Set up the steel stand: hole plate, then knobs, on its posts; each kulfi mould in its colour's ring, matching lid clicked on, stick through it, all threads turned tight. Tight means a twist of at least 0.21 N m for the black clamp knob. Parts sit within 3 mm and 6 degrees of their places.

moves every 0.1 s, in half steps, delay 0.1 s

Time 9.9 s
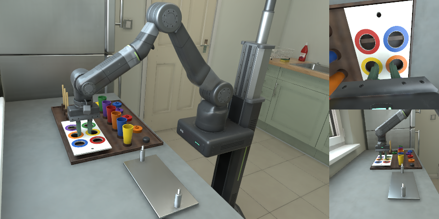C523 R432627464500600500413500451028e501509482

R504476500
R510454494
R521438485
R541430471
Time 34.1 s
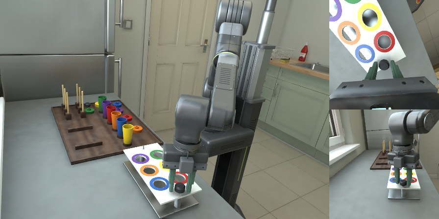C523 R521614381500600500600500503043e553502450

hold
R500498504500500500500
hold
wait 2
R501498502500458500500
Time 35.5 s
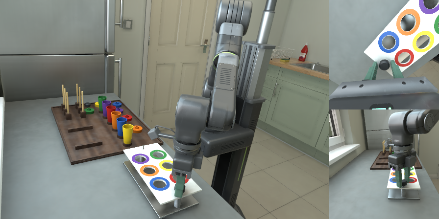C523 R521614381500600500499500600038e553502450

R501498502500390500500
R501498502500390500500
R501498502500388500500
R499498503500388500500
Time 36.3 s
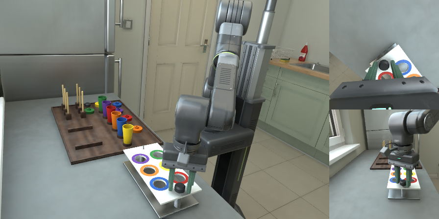C523 R521614381500600500401500489038e553502450

R500498504500388500500
R499498503500388500500
R501498502500388500500
R501498502500388500500
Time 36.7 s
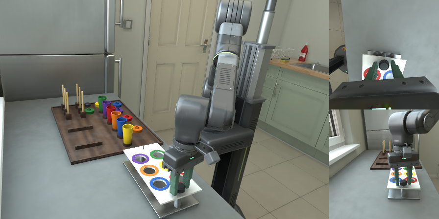C523 R521614381500600500442500419038e553502450

R501498502500388500500
R499498503500390500500
R500498504498390501500
R502498503498388501500
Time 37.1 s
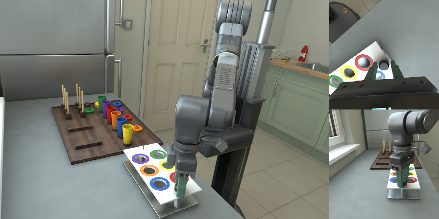C523 R521614381500600500521500402038e553502450

R501498502500388500500
R501498502500394500500
R499498503500406500500
R501498502500442500500
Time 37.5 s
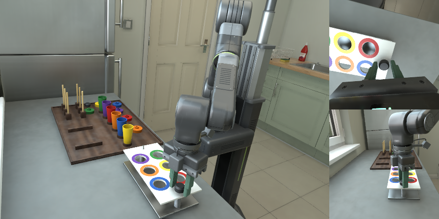C523 R521614381500600500584500445038e553502450

R501498502500478500500
hold
R500498504500500500462
hold
hold
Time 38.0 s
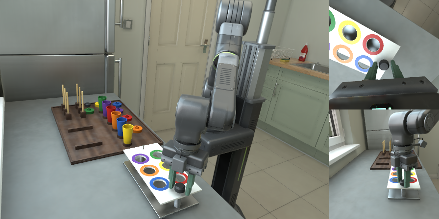C523 R521614381500600500589500454038e553502450

hold
hold
hold
R501498502500508500500
R501498502500542500500
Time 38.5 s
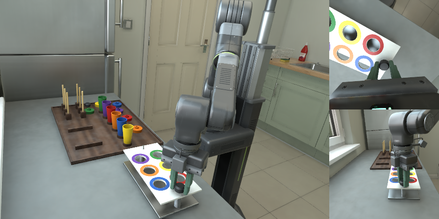C523 R521614382500600500588500453029e553502450

R501498502498580501500
R501498502498600501500
R501498502500608500500
R501498502500612500500
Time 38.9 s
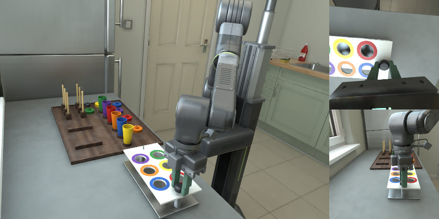C523 R521614381500600500547500411029e553502450

R499498503498612501500
R499498503498610501500
R499498503500612500500
R501498502500612500500
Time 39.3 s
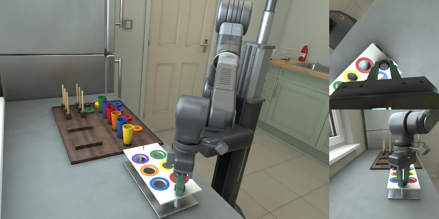C523 R521614381500600500466500406029e553502450

R501498502498612501500
R501498502498612501500
R501498502500612500500
R499498503500610500500
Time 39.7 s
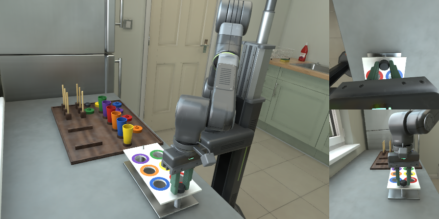C523 R521614381500600500404500473029e553502450

R499498503498610501500
R501498502498612501500
R501498502500612500500
R501498502500612500500
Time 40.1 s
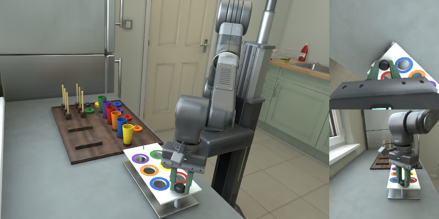C523 R521614381500600500410500544029e553502450

R501498502500612500500
R501498502500612500500
R501498502500612500500
R501498502500612500500
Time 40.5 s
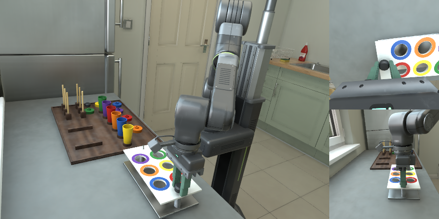C523 R521614381500600500472500596029e553502450

R501498502500612500500
R501498502500610500500
R501498502500610500500
R501498502500612500500
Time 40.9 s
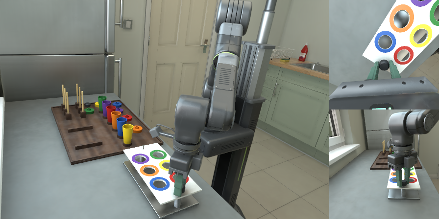C523 R521614381500600500552500585029e553502450

R501498502500612500500
R501498502500606500500
R501498502500594500515
R501498502500558500509
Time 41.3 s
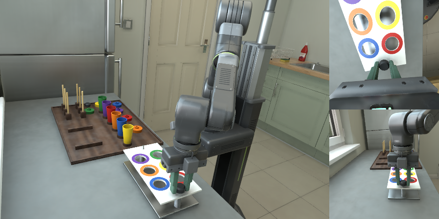C523 R521614381500600500599500513029e553502450

R501498502500522500500
hold
hold
hold
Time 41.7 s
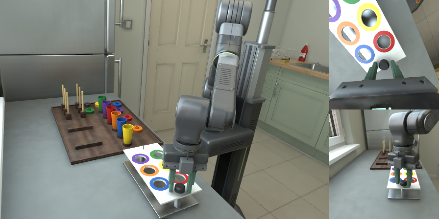C523 R521614381500600500600500504038e553502450

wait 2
R499498503500458500500
R499498503500416500500
R501500502500396500500
R502500503500392500500
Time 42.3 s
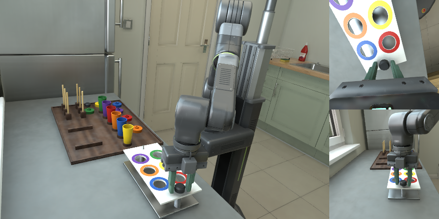C523 R521614381500600500590500543038e553502450

R502498503500390500500
R499496503500388500500
R499498503500388500500
R501498502500388500500
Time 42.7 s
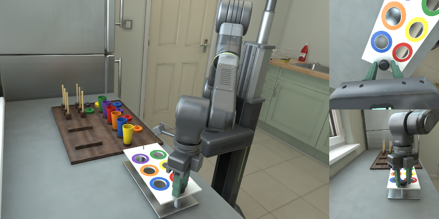C523 R521614381500600500529500596038e553502450

R501498502500388500500
R501498502500388500500
R499498503500390500500
R499498503500390500500
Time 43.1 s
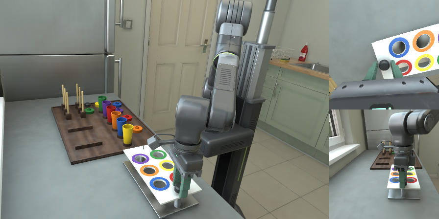C523 R521614381500600500449500586038e553502450

R501498502500388500500
R502498503500388500500
R502498503500388500500
R499498503500388500500
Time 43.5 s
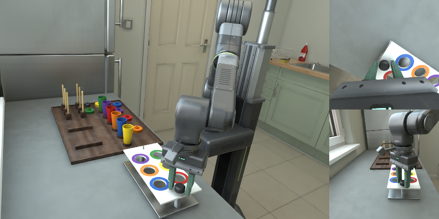C523 R521614381500600500402500520038e553502450

R499498503500390500500
R501498502500390500500
R501498502500388500500
R501498502500388500500
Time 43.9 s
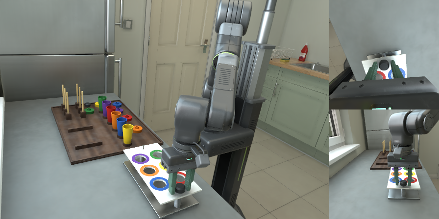C523 R521614381500600500420500441038e553502450

R500498504500388500500
R500498504498388501500
R501498502498390501500
R501498502500390500500
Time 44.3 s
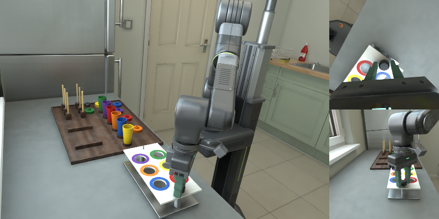C523 R521614382500600500490500400038e553502450

R501498502500388500500
R499498503500388500500
R499498503500394500500
R501498502500406500500
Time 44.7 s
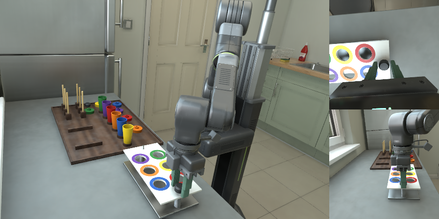C523 R521614381500600500567500426038e553502450

R502498503498442501500
R502498503498478501500
hold
R500498500500500500462
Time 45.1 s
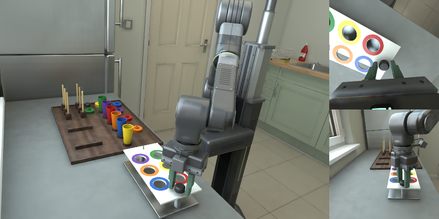C523 R521614382500600500589500454038e553502450

hold
hold
R500498504
hold
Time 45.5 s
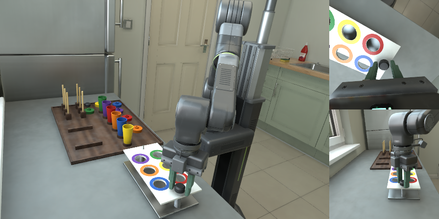C523 R521614381500600500589500454029e553502450

hold
R502498503500508500500
R502498503500542500500
R502498503500580500500
R502498503500602500500
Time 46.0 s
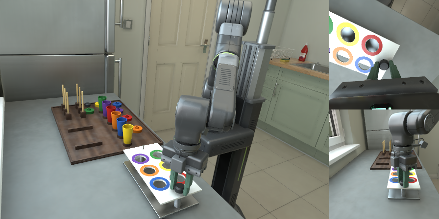C523 R521614381500600500577500437029e553502450

R502498503500610500500
R502498503500612500500
R502498503500612500500
R501498502500612500500
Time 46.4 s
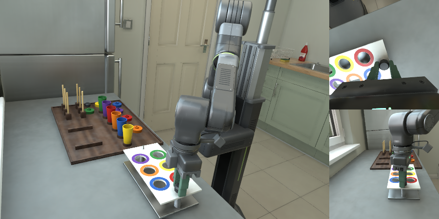C523 R520614381500600500508500400029e553502450

R501498502500614500500
R501498502498614501500
R501498502498612501500
R501498502500612500500
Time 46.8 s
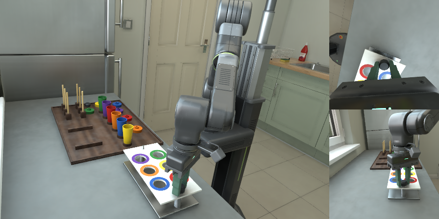C523 R521615382500600500430500428029e553502450

R501498502500612500500
R501498502498612501500
R500498500498610501500
R500498500498610501500
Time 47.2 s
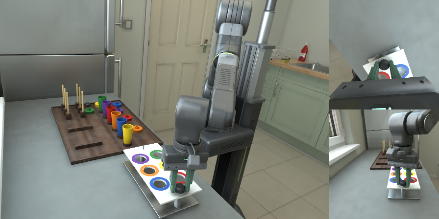C523 R521615382500600500400500503029e553502450

R500498500498612501500
R500498500498612501500
R500498500498612501500
R498498501500612500500
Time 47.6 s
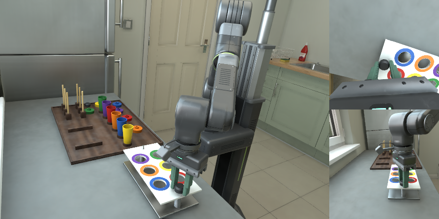C523 R521615382500600500435500576029e553502450

R498498501500612500500
R498498501500612500500
R498498501501612502500
R499500503501610502500
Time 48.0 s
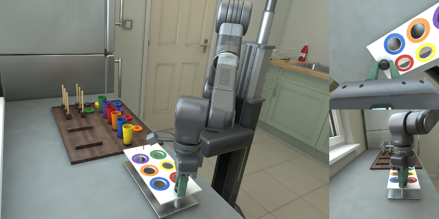C523 R521615381501600500514500599029e553502450

R499500503500610500500
R499500503500612500500
R499500503500612500500
R499500503500606500500
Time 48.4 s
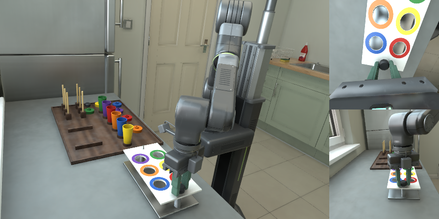C523 R521615381500600500582500557029e553502450

R499500503500594500515
R499500503500558500509
R500500504500522500500
hold
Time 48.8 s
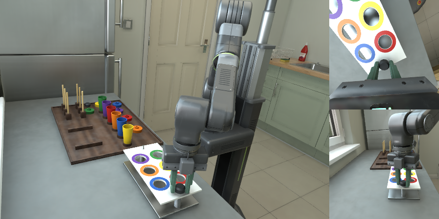C523 R521615381500600500600500505039e553503450

hold
R501496502
hold
hold
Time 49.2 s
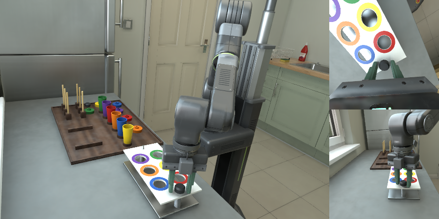C523 R521615381500600500600500504038e553502450

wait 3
R501498502500460500500
R501498502500418500500
R501498502500396500500
R499498503500390500500
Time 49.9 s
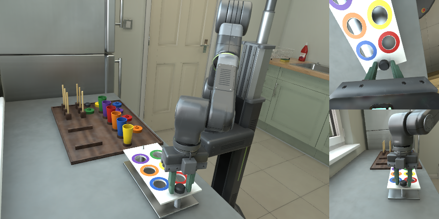C523 R521615381500600500591500542038e553503450

R499498503500390500500
R499498503500390500500
R502498503500388500500
R502498503500388500500
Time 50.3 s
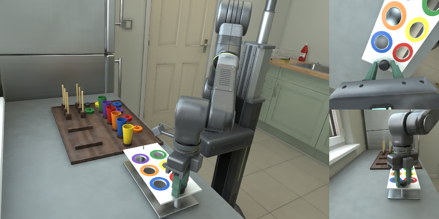C523 R521615381500600500530500595038e553503450

R501498502500388500500
R499498503500388500500
R499500503500388500500
R501498502500390500500
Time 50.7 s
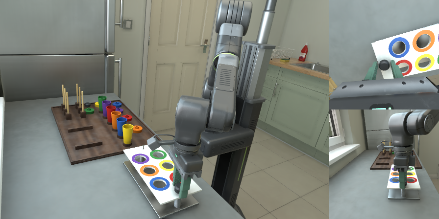C523 R521615381500600500449500586038e553502450

R501498502500390500500
R501498502500388500500
R500498504500388500500
R500498504500388500500
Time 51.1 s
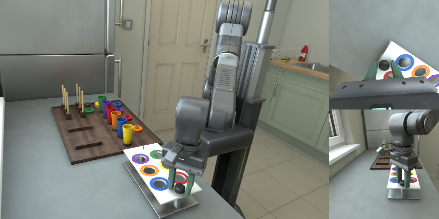C523 R521615381500600500402500520038e553502450

R501498502500388500500
R501498502500390500500
R501498502500390500500
R499498503500388500500
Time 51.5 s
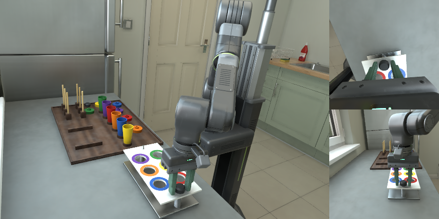C523 R521615381500600500426500433038e553502450

R499498503500388500500
R501498502500388500500
R501498502500388500500
R502498503500390500500
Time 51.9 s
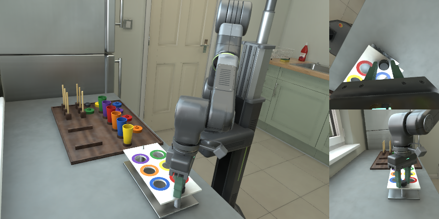C523 R521615381500600500490500400038e553503450

R500498504500390500500
R501498502498390501500
R501498502500394500500
R501498502500404500500
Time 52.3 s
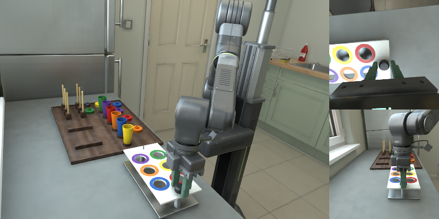C523 R521615381500600500566500425038e553503450

R499498503500442500500
R500498504500480500500
hold
R501498502499500498462
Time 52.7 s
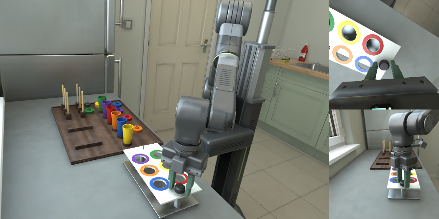C523 R521615382500600500588500453038e553502450

hold
hold
hold
hold
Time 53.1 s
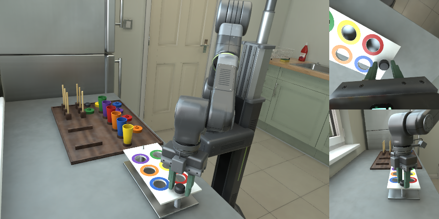C523 R521615381500600500588500453032e553503450

hold
R501498502498508501500
R501498502500542500500
R501498502500578500500
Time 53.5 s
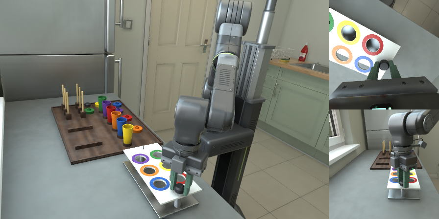C523 R521615381500600500585500448029e553502450

R501498502500600500500
R501498502500608500500
R501498502500612500500
R501498502500612500500
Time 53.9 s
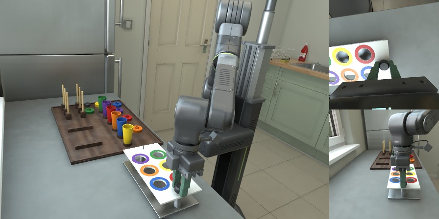C523 R521615381500600500527500404029e553502450

R501498502500612500500
R501498502500612500500
R501498502500612500500
R501498502500612500500
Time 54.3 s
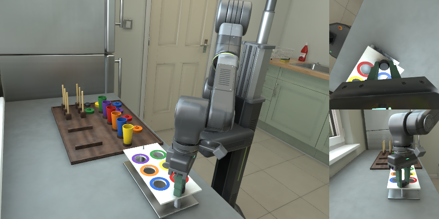C523 R521615381500600500446500416029e553502450

R501500502500610500500
R501500502500610500500
R501500502500612500500
R501500502500612500500
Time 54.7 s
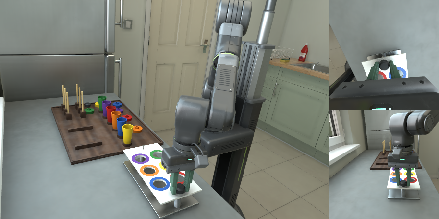C523 R521615382500600500402500483029e553502450

R501500502500612500500
R501500502500612500500
R501500502500612500500
R501500502500612500500
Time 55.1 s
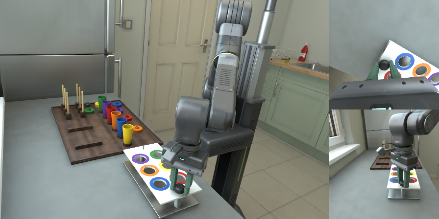C523 R521615382500600500421500562029e553503450

R501500502500612500500
R499500503500610500500
R499500503500610500500
R499500503500612500500
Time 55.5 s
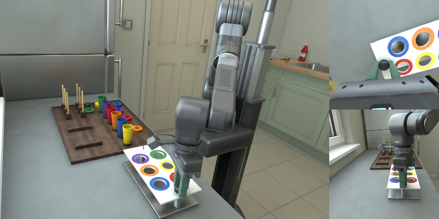C523 R521615381500600500503500600029e553503450

R499500503500612500500
R499500503498612501500
R499500503498612501500
R499500503500610500500
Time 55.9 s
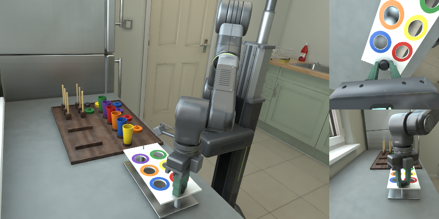C523 R521615381500600500569500572029e553503450

R499500503500606500500
R499500503500596500514
R501500502500560500509
hold
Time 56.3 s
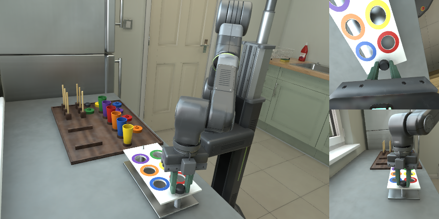C523 R521615381500600500600500507029e553503450

hold
hold
hold
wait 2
R499498503498460501500
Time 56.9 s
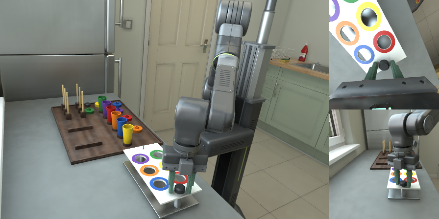C523 R521615381500600500600500504038e553503450

R499498503498418501500
R502498503500396500500
R502498503500392500500
R501498502500390500500
